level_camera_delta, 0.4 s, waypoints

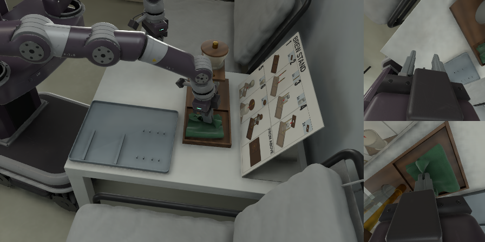R 141 803 744, 23 97 8, -39 16 -91, 4. L -53 702 976, 0 100 0, 53 0 -85, 44. Base. Camera 844, 5 74 67, 100 -6 0

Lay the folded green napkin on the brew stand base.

R501509505501500499502 L500500500500499500499 B500500500
